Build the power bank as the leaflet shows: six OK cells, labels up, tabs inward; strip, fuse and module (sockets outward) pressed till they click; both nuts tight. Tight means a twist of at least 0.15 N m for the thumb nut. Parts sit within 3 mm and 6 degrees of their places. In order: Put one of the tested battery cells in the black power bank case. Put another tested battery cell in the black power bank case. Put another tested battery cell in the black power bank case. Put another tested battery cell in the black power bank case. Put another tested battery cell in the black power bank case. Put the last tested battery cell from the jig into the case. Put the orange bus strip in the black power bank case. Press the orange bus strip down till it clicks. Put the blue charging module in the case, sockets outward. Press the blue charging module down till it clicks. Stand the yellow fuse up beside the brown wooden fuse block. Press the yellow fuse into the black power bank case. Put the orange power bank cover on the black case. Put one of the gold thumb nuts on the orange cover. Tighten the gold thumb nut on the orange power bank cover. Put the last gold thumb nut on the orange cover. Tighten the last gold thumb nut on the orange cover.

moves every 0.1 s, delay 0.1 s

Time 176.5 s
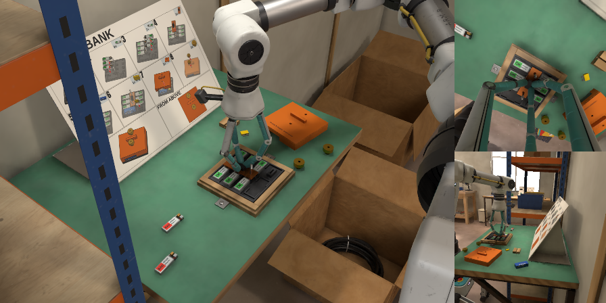C541 R508674437500600500562500579009t500487699i506506698m493506698e588587473

R500504498
hold
R500505498
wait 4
R500506498
hold
R500507498
R500508498
hold
R500509499t500511497i491492496m509492496
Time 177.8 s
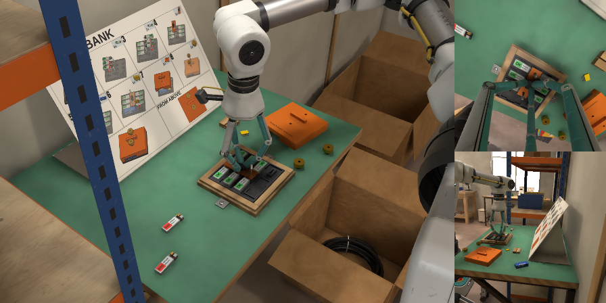C541 R508674437500600500562500579009t500487698i506507698m493507698e588587473

R500510499
R500511499
R501511500e502502501
R501511500
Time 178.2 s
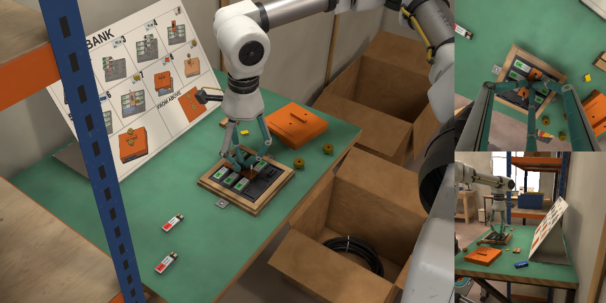C541 R508674436499600500562500579008t500489698i505508698m494508698e588588473

hold
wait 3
R501510500
R501509500
R501508499
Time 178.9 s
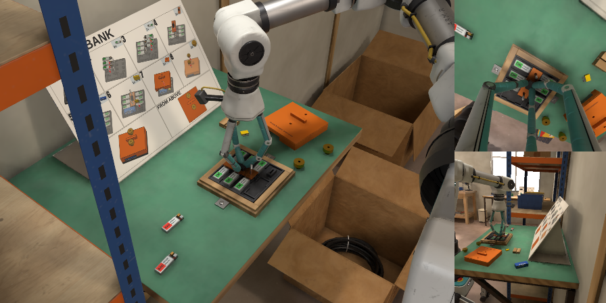C541 R508674436499600500561501579008t500488698i505508698m494508698e588587473

R501507499
R501505499
R501504499
R501502499
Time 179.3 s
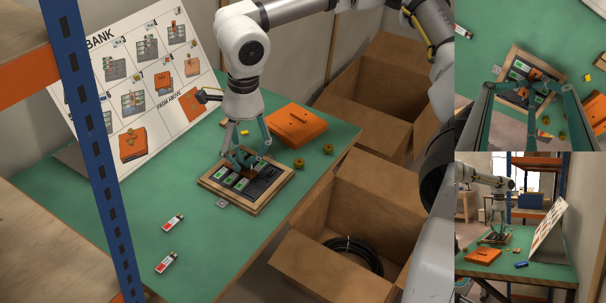C541 R508674436500600500561500579008t500488698i505508698m494508698e588587473

R501500499
R501498499
R501497499
R501496499
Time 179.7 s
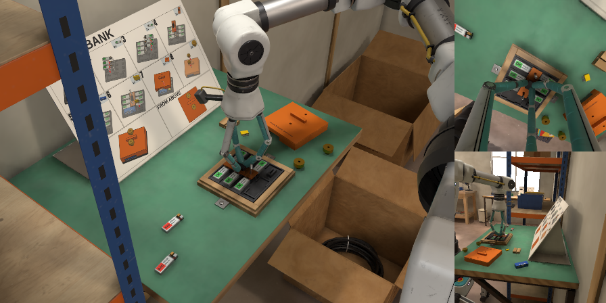C541 R508674436500600500561500579008t500488699i505508698m494508698e588587473

R501495499
R501494499
hold
R500496498
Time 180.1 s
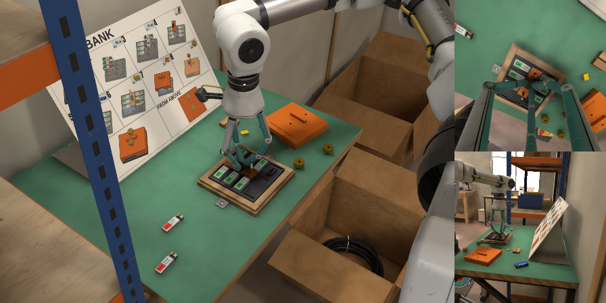C541 R508673437500600500562500579008t500487699i505507698m495507698e588586473

hold
hold
hold
R500498499
hold
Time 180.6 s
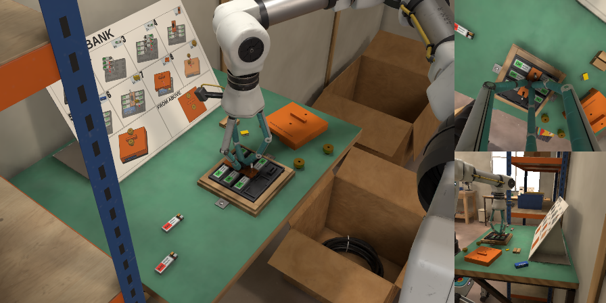C541 R508672437500600500562500579008t500487699i505507698m495507698e588586472

Rt500512496i493492497m506492497
hold
R500500499
hold
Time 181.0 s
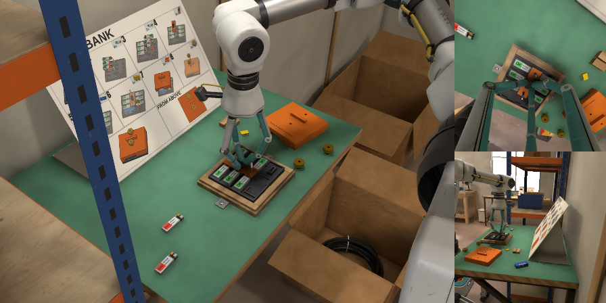C541 R508672437500600500561500579008t500487699i505507698m494507698e588586472

R500501499
R500502499
hold
R500501498
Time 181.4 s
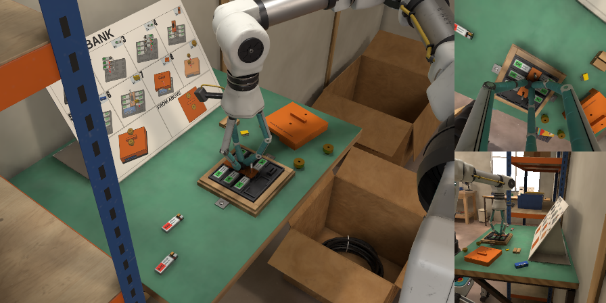C541 R508673437500600500561500579008t500487699i505507698m494507698e588586472

R500501498
hold
hold
hold
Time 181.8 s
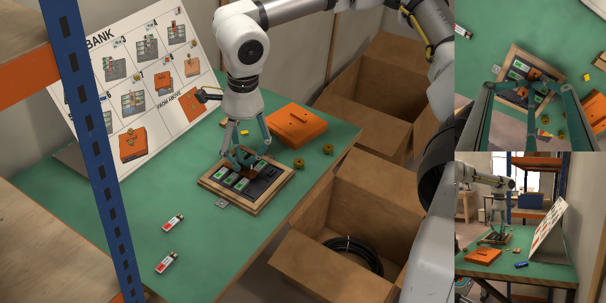C541 R508673437500600500562500579009t500487699i505508698m494508698e588587473

Rt500509497i495494497m505493497
Rt500503499i498498499m502498499
R501499499t500499500i501500500m499500500
Rt500499500i501500500m499500500
Rt500498500i502500500m498500500
Rt500498500i502501500m497501500
Rt500494500i507503500m493503500
Rt500493500i510503501m491503501
Rt500497500
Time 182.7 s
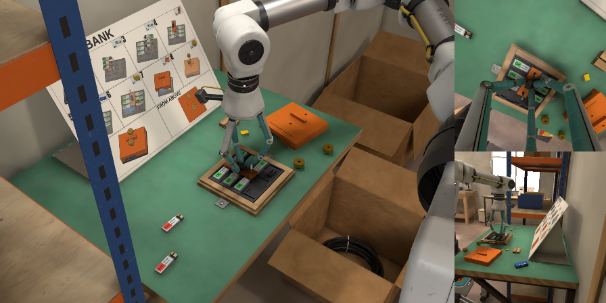C541 R508674437500600500562500579021t500481699i511510698m488510698e588587473

Ri505500501m495500501
Rt500501500i504500501
Ri504500501m497500501
Ri504500501m497500501
Ri504500501
hold
R500499499m497500501
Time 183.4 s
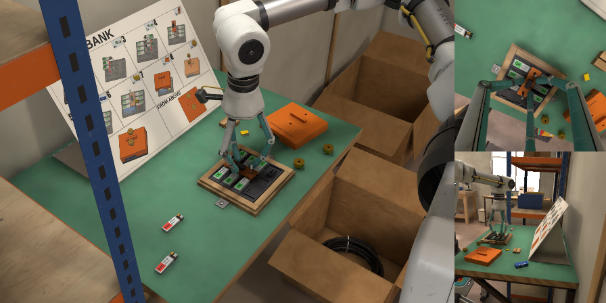C541 R508673437500600500562500579030t500479699i519510700m482510700e588587473

R501498499
R501497498
R501497498i502501500
Ri499501500m499501500
Rm501500499
Rm502500499
Ri499499500
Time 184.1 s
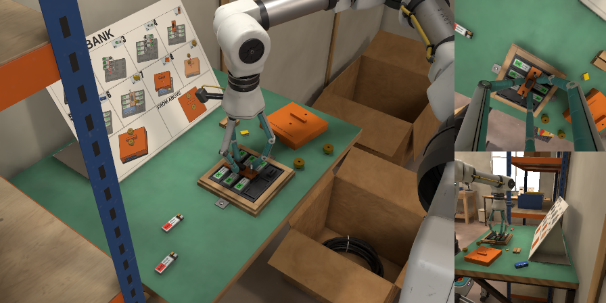C541 R509673437500600500562500579032t500479699i520511700m480511700e588587473

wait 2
R500497499
R500495498
R500491498
R501488498
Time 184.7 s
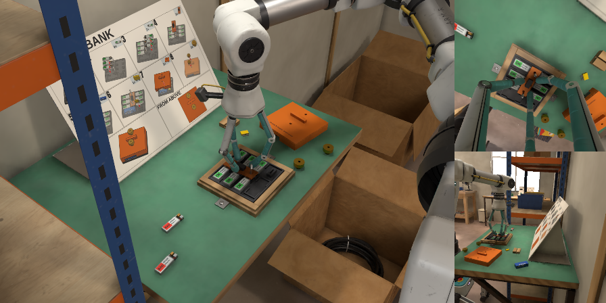C541 R508672437500600500562500579030t500479699i519510700m481511699e588586473

R501485499
R501482499
R500482499
R500484498
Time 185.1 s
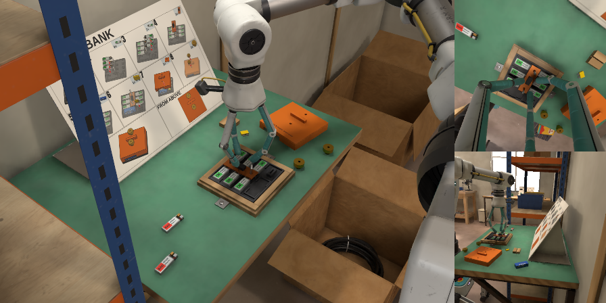C541 R509668437500600500562500579030t500479699i519510700m481511699e589585472

R500488498
R500491498
hold
hold
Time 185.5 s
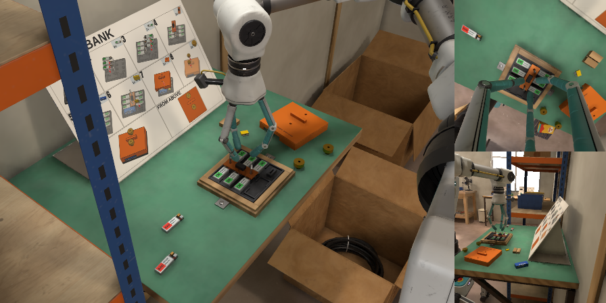C541 R509664436500600500562500579030t500479699i519510700m481511699e589584472

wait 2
R500499502t500494500i505503499m495503500e504499500
R500498506500499500500t500491500i507505499m493504500
R501498514500496500500i506504500
R501497522500494500500
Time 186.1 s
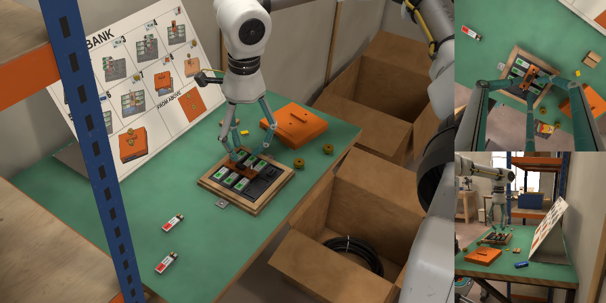C541 R509664437500600500561500579040t500473699i523513699m477513699e590584472

R503496531500492500500
R503495537500491500500
R503495541500490500500
R504496542500489500500
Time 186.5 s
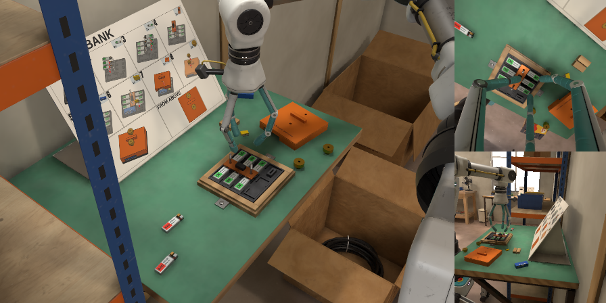C541 R509663446500600500555500583047t500470699i526515700m474515699e594585472

R504497543501489500500e515506501
R503497543501489500500e512505501
R503497544501489500500e510502500
R502498544501489500500
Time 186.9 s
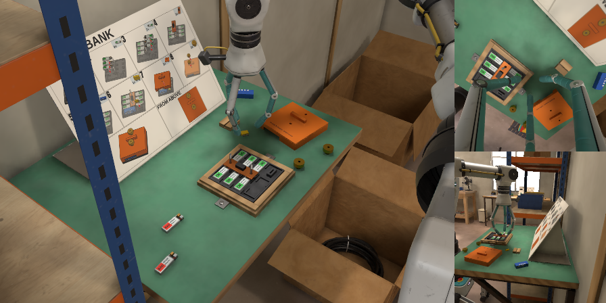C541 R510663458500600499546500589047t500470699i526515700m474515699e598587473

R502500544500490500500
R501501545500491500500
R502502544501492500500
R503503543501492500500
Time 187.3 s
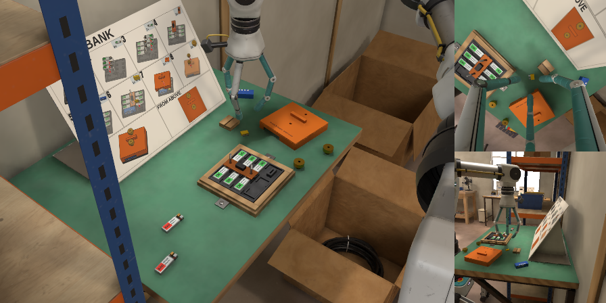C541 R510663474500600499535501594047t500470699i526515700m474515699e599588473

R504505542501492500500
R503505542501492501500
R502505543501492501500
R502505543501492500500
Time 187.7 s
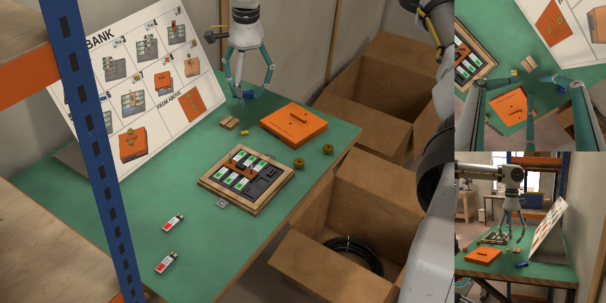C541 R511664486500600499527501596047t500470699i526515700m474515699e599590473

R502505544501492500500
R502505543501491500500e487502501
R502506541501491500500
R502506537501492500500
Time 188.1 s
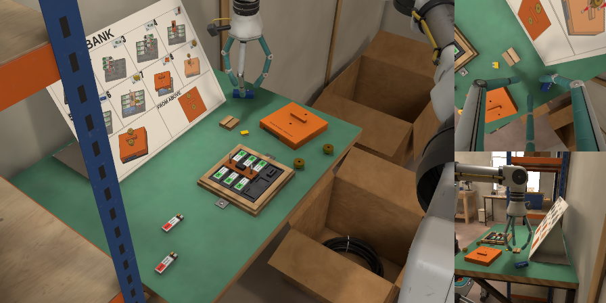C541 R512666502500600499517501598047t500470699i526515700m474515699e596591474

R501507531501494500500
R501509524501495500500
R501512516
R501514509
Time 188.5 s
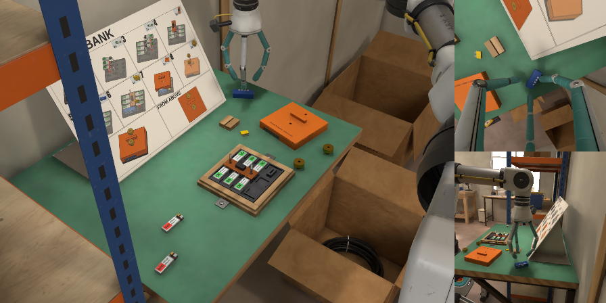C541 R512669513500600500510500600047t500470699i526515700m474515699e592592474

R501514503
R500512500
R500509499
R501506499
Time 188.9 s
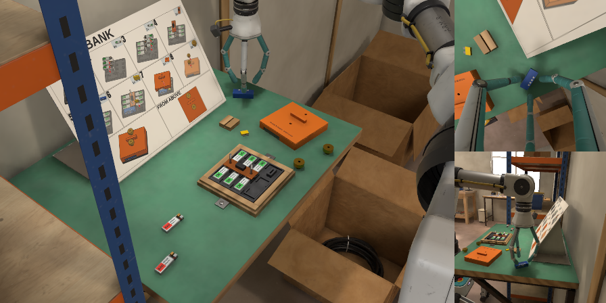C541 R512673516500600500508500600047t500470699i526515700m474515699e591594474

R501503499
hold
hold
hold
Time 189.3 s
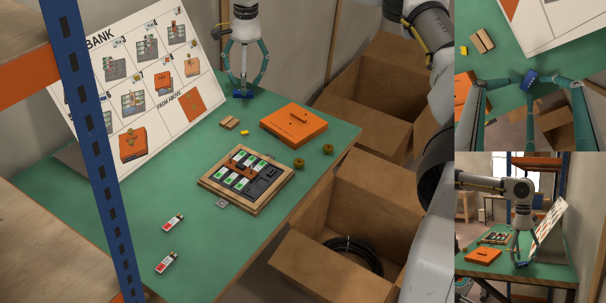C541 R512676516500600500508500600047t500470699i526515700m474515699e591595474

R500499498
R500500498
R500501498
R500503498
R501504498500501500500
R501506498
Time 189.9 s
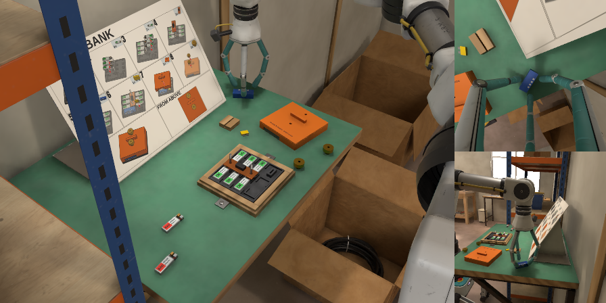C541 R512676516500600500508500600047t500470699i526515700m474515699e591595474

R501506498
R501505498
R500503499
R500502499
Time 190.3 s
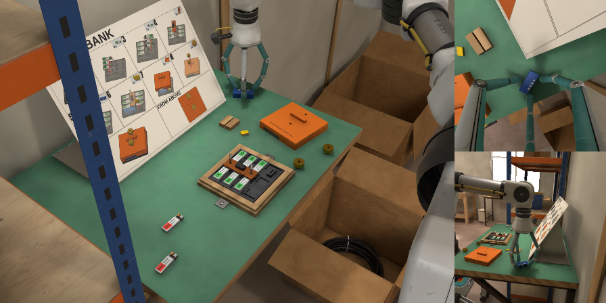C541 R512679516500600500509500600047t500470699i526515700m474515699e591596474

hold
hold
hold
hold
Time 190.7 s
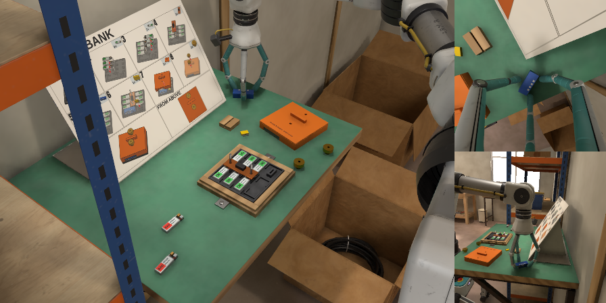C541 R512680516500600500509500600047t500470699i526515700m474515699e591596474

Rt500504500i496497500m504498500
hold
Rt500504500i496497500m504498500
Rt500504500i495498500m504498500
Rt500504500i495498500m504498500
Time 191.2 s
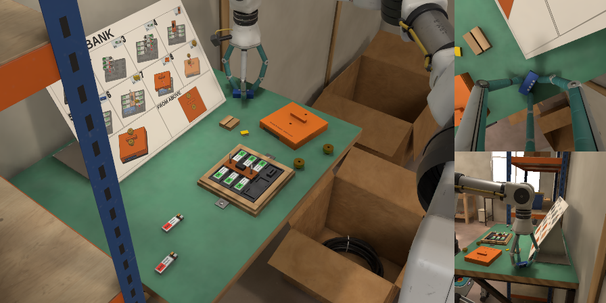C541 R512680516500600500509500600037t500475699i521512700m479512699e591596474

Rt500504500i495498500m504498500
Rt500504500i496497500m504498500
Rt500499500i500499500m504497500
Rm504497500
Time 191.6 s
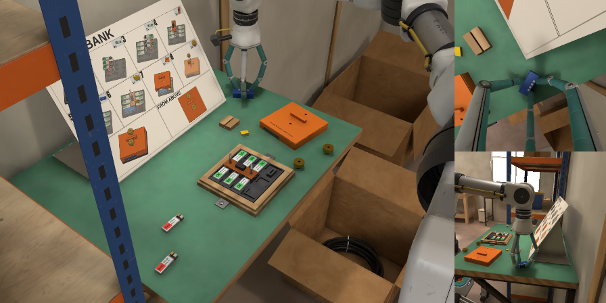C541 R512680516500600500509500600029t500478700i517510700m483511700e591596474

Rm505497500
Rm505497500
Rm505496500
Rm505496499
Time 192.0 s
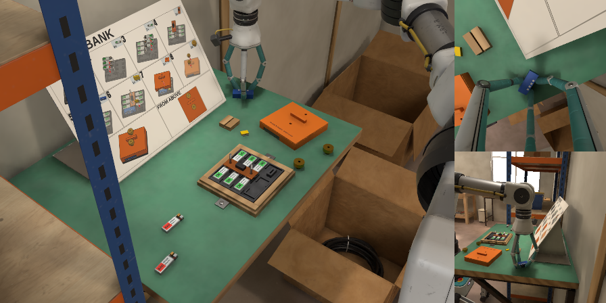C541 R512680516500600500509500600027t500476699i517510700m487509700e591596474

Rm506496499
Rt500501500m506495499
hold
Rt500501500m506495499
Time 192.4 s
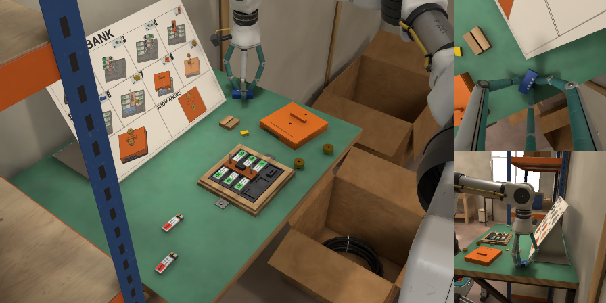C541 R512680516500600500509500600026t500475700i517510700m490507701e591596474

Rm506495499
Rm506495499
Rt500506498i494497498m506494496
Rt500511497i489494496m511492494
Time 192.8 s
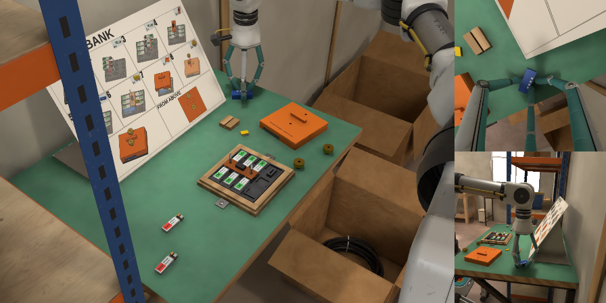C541 R512680516500600500509500600024t500473700i517510700m494506701e591596474

Rt500514496i486492495m514489492
Rm511489494
Rm510488495
hold
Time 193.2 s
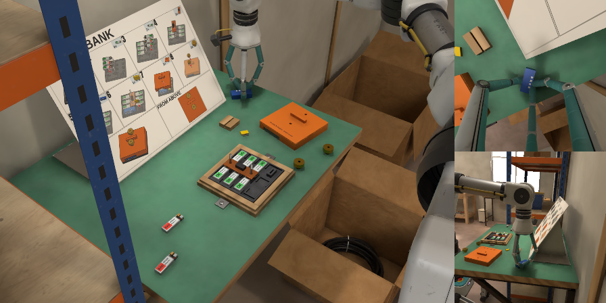C541 R512680516500600500509500600015t500476699i509505697m499507698e591596474

Rm509488495
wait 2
Rt500506499i497498499m505494498
Rt500501500i500500501m501500500
Rt500499500i501500500m499500500
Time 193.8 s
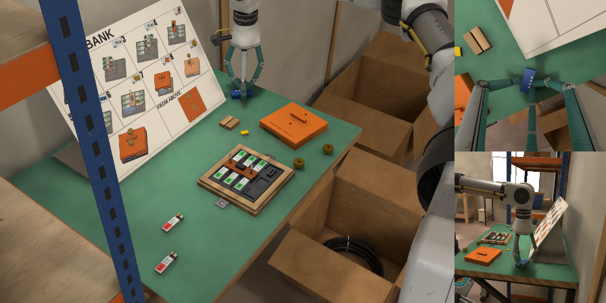C541 R512680516500600500509500600015t500475699i509505697m499507699e591596474

Rt500498500i501501500m498500500
Ri502501499m498500499
Rt500498500i503501500m497501500
Rt500492500i511506501m488504500
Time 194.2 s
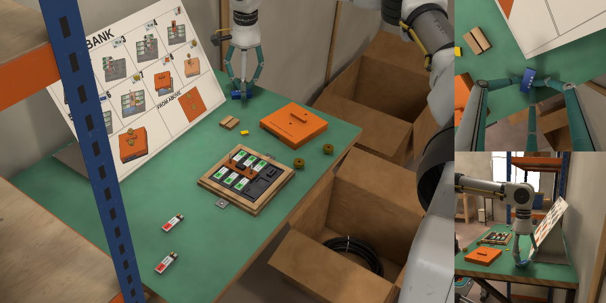C541 R512680516500600500509500600019t500473699i510506697m497508699e591596474

Rt500490500i514508502m480507501
Rt500494500i512507502m481507500
Rt500499500m488504500
Rt500503500i503502501
